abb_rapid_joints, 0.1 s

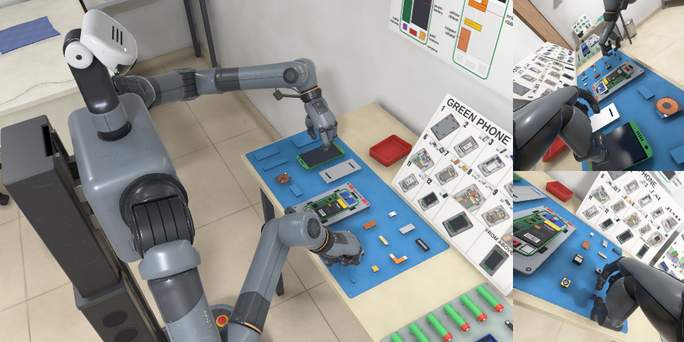R joints -9 45 -29 134 4 -76 55, 442 -223 18, 0 1 -100, 99 -14 0, 3, tips 17 33 108, 25 60 109, 6 44 75, -13 40 66. L joints 44 48 -38 96 89 -73 -43, 583 125 87, 0 0 -100, -11 99 0, 22, tips 17 -19 108, 26 -73 110, 6 -44 75, -13 -40 67. Torso joints 681. Base. Camera 71 -787 981, 23 69 -69, 91 -41 -11
T_ROB_R: MoveAbsJ [-9.2,45.1,-28.7,134.0,3.8,-75.7,55.0], vmax, fine, tool0;
T_ROB_R: g_MoveTo 2.7;
T_ROB_R: Set_thumb [17.2,32.6,107.8];
T_ROB_R: Set_index [25.1,59.8,108.7];
T_ROB_R: Set_middle [5.6,43.7,74.5];
T_ROB_R: Set_ring [-13.1,39.9,66.4];
T_ROB_L: MoveAbsJ [44.0,48.5,-38.5,95.6,89.2,-72.6,-42.7], vmax, fine, tool0;
T_ROB_L: g_MoveTo 22.3;
T_ROB_L: Set_thumb [17.0,-19.5,107.8];
T_ROB_L: Set_index [26.3,-72.9,109.5];
T_ROB_L: Set_middle [5.6,-43.6,74.7];
T_ROB_L: Set_ring [-13.1,-40.5,66.9];
Set_torso [681.0];
Set_base [0.0,0.0,0.0];

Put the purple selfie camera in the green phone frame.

T_ROB_R: MoveAbsJ [-9.4,44.5,-29.4,133.3,2.6,-75.5,55.7], vmax, fine, tool0;
T_ROB_R: g_MoveTo 2.6;
T_ROB_R: Set_thumb [17.2,32.4,107.8];
T_ROB_R: Set_index [25.0,59.7,108.7];
T_ROB_R: Set_middle [5.6,43.9,73.8];
T_ROB_R: Set_ring [-13.3,39.9,66.1];
T_ROB_L: g_MoveTo 22.5;
T_ROB_L: Set_thumb [16.9,-18.8,107.9];
T_ROB_L: Set_index [26.1,-72.5,109.5];
T_ROB_L: Set_middle [5.6,-43.5,74.3];
T_ROB_L: Set_ring [-13.1,-40.4,67.0];
